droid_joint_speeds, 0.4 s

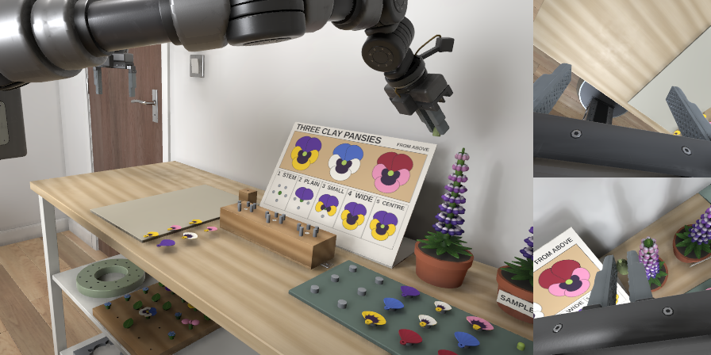R joints 117 67 -112 62 -55 -11 -67, 634 -749 319, 62 -38 -69, -53 -85 -1, 14. L joints 125 19 -120 82 -78 35 168, 583 214 316, 0 0 -100, 34 -94 0, 110. Torso joints 710. Base. Camera -183 -893 399, 81 53 -26, 56 -82 6

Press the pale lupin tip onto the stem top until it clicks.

[-0.21, -0.18, -0.02, -0.64, 0.20, 0.35, -0.26, 0.92, 0.00, 0.00, 0.00, 0.00, 0.00, 0.00, 0.00, 0.00, 0.000, 0.000, 0.000, 0.000]
